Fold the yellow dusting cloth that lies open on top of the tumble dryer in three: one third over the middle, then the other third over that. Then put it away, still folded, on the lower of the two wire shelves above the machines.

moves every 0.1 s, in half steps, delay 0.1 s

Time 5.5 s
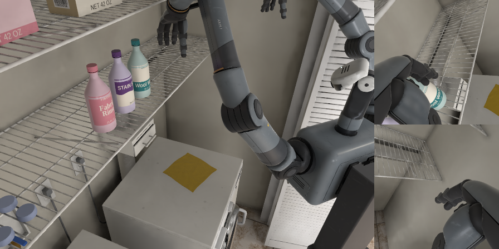C536 R588568535500600500462500593096t517487622i529606624m506607625r482607621e654584481 L493579463500600499538499407096t517513622i529394623m506393625r482393621e536600397

hold
L513522511500502500500
L535560530500504500500
L547584542500506500500
L552590546502508499500
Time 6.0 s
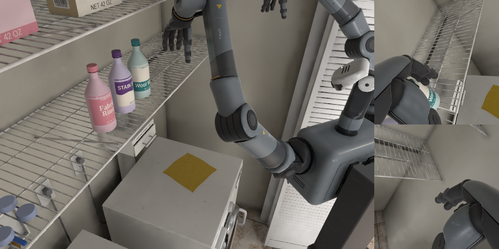C536 R588568535500600500462500593096t517487622i529606624m506607625r482607621e654584481 L497587466500600499536499407096t517513622i529394623m506393625r482393621e531604393

L553592547502508499500
R501500502 L555592548502508499500
L556588545500506500500
L555586544500506500500
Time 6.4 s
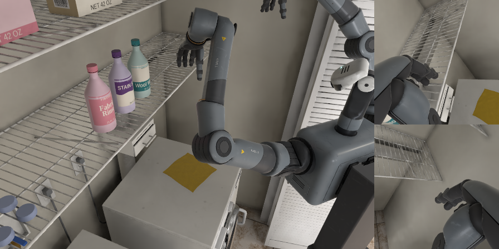C536 R588568535500600500462500593096t517487622i529606624m506607625r482607621e654584481 L508606476500600501532501405096t517513622i529394623m506393625r482393621e518622391

L551588541500508500500
L548592541502508499500
L543594539502506499500
L538594540502506499500
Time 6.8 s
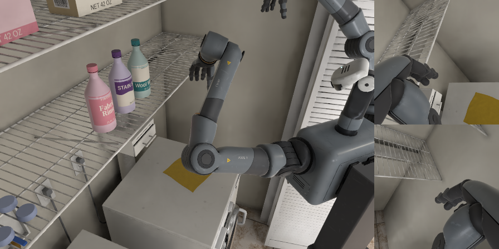C536 R588568535500600500462500593096t517487622i529606624m506607625r482607621e654584481 L519626485499600501527502404096t517513622i529394623m506393625r482393621e509639396

L533594538500506500500
L529598536500508500500e494548499
L525602534502504499500e498548497
L520602532503498501500e499542491
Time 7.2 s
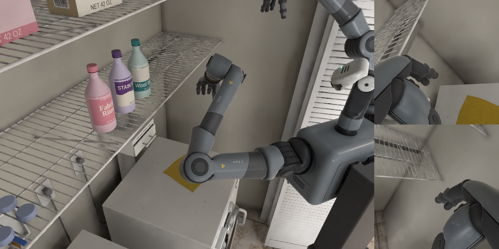C536 R588568535500600500462500593096t517487622i529606624m506607625r482607621e654584481 L525647493499600502523502403096t517513622i529394623m506393625r482393621e507650398

L514602531503492501500
L507604531500484500500
L502608529500480500500
L498608527500478500500
